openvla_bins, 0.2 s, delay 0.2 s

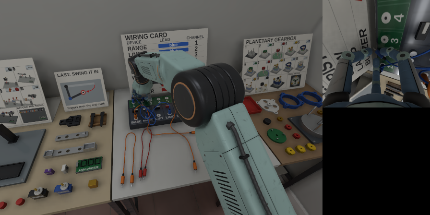R -90 -63 801, -6 38 92, -36 85 -38, 22, tips 0 -19 146, 16 10 146, -16 9 146. Base. Camera 598, 0 -70 -72

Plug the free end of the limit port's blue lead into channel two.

128 130 130 128 128 128 39 128 128 128 128 128 128 128 128 128 128 128 128
